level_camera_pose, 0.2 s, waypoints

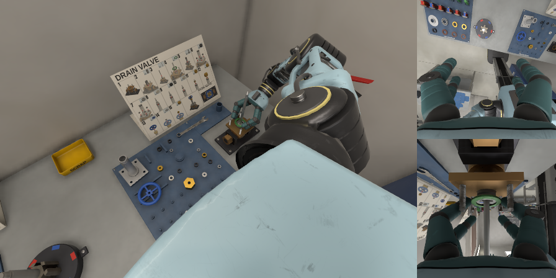R 128 616 472, -63 58 -52, 64 0 -77, 48, tips 19 -32 131, 19 32 131, -19 30 131, -19 -27 130. L -417 87 -50, 0 100 0, 61 0 79, 100, tips 19 58 131, 19 -58 131, -19 -58 131, -19 58 131. Base. Head -52 58. Camera 727, 0 85 53, 100 0 0
R532654368437558448564500423048t500500500i500500500m500500500r500500500 L396522237500600500561500579100t500500500i500500500m500500500r500500500 B500500500 E500500

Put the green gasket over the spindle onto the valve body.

R532645368437558448564500423057t500494500i500506500m500507500r500492501
